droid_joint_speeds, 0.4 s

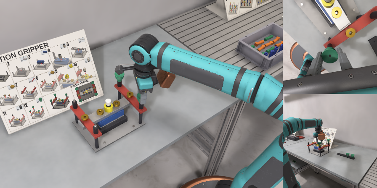R joints -22 -15 109 0 86 136, 469 162 162, 0 0 -100, 91 -41 0, 38. Base. Camera -172 696 1031, 54 -45 -72, -60 -80 4

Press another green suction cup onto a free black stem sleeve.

[0.00, 0.00, 0.02, 0.00, -0.02, 0.00, 0.79, 0.000, 0.000, 0.000]
